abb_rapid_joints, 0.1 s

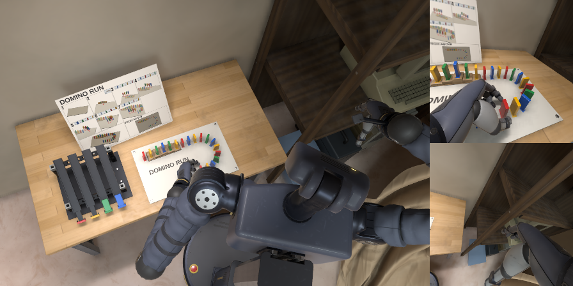R joints 4 136 43 133 119 -65 66, 350 -175 586, 0 0 -100, 100 0 0, 96, tips 15 -12 123, 21 106 124, 4 106 125, -13 107 122, -28 104 102. L joints -46 22 2 108 45 -7 31, 296 268 30, 39 -58 -71, -83 -56 0, 23, tips 16 -20 124, 15 -73 125, 6 -44 72, -10 -41 62, -22 -40 55. Torso joints 815. Base. Camera -185 245 1470, 39 -1 -92, 19 -98 9
T_ROB_R: MoveAbsJ [4.2,136.1,42.6,132.9,119.0,-65.5,65.7], vmax, fine, tool0;
T_ROB_R: g_MoveTo 96.0;
T_ROB_R: Set_thumb [15.0,-12.1,123.1];
T_ROB_R: Set_index [21.1,105.7,124.2];
T_ROB_R: Set_middle [3.9,106.3,125.3];
T_ROB_R: Set_ring [-12.5,106.7,121.6];
T_ROB_R: Set_little [-28.2,104.4,102.2];
T_ROB_L: MoveAbsJ [-46.0,21.9,2.4,108.0,45.3,-7.4,30.6], vmax, fine, tool0;
T_ROB_L: g_MoveTo 23.5;
T_ROB_L: Set_thumb [15.6,-20.0,124.3];
T_ROB_L: Set_index [15.3,-73.3,125.5];
T_ROB_L: Set_middle [6.0,-43.7,71.6];
T_ROB_L: Set_ring [-10.4,-40.7,61.5];
T_ROB_L: Set_little [-22.2,-40.1,55.2];
Set_torso [814.7];
Set_base [0.0,0.0,0.0];

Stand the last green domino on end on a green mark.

T_ROB_R: Set_thumb [14.9,-12.0,123.1];
T_ROB_L: MoveAbsJ [-47.1,22.8,3.0,108.9,45.9,-7.2,31.0], vmax, fine, tool0;
T_ROB_L: g_MoveTo 24.0;
T_ROB_L: Set_thumb [15.7,-19.8,124.3];
T_ROB_L: Set_index [15.2,-73.2,125.4];
T_ROB_L: Set_middle [5.9,-43.7,73.2];
T_ROB_L: Set_ring [-10.4,-40.6,63.6];
T_ROB_L: Set_little [-21.3,-38.8,57.9];
Set_base [0.0,0.1,0.0];
